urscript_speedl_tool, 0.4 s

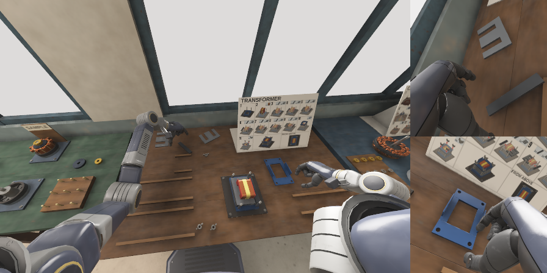R 412 566 245, -18 98 -1, -8 -1 100, 24, tips 15 20 124, 15 74 125, 6 43 74, -10 41 66, -21 39 59. L -148 599 496, 0 100 0, -73 0 -68, 71, tips 15 12 123, 15 -105 124, 6 -43 74, -10 -40 66, -21 -39 60. Base. Camera 1453, 0 76 65, 100 0 0

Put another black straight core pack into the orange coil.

speedl(in_tool([0.000, 0.000, 0.000, 0.00, 0.00, 0.00]), a=5) # right
rq_move(192) # right
set_thumb([0.000, 0.000, 0.000]) # right
set_index([0.000, 0.000, 0.000]) # right
set_middle([0.000, 0.000, 0.000]) # right
set_ring([0.000, 0.000, 0.000]) # right
set_little([0.000, 0.000, 0.000]) # right
speedl(in_tool([-0.001, -0.002, 0.010, 0.00, 0.00, 0.00]), a=5) # left
rq_move(121) # left
set_thumb([0.000, -0.040, 0.002]) # left
set_index([0.000, 0.043, 0.000]) # left
set_middle([0.000, 0.000, 0.000]) # left
set_ring([0.000, 0.000, 0.000]) # left
set_little([0.000, 0.000, 0.000]) # left
set_base([0.000, 0.000, 0.000])
